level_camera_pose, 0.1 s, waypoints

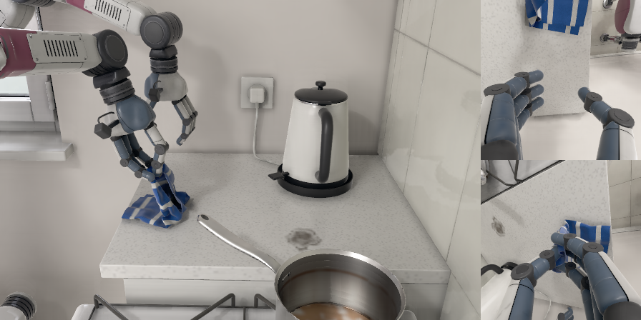R -170 384 798, 33 94 -8, -91 34 22, 0, tips 0 -7 146, 23 -4 145, 0 10 149, -23 -5 145. L -165 384 989, 0 100 -1, -98 0 20, 50, tips 0 35 145, 23 -33 146, 0 -33 147, -23 -33 146. Camera 1416, 0 41 91, 100 0 0
R458596450533594492409534522000t500500500i500500500m500500500r500500500 L459596497500600499402500520050t500500500i500500500m500500500r500500500

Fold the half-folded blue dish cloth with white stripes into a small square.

R462596449530595496408530527000t500511495m500488496 L459596497500600499402500520051t500501500
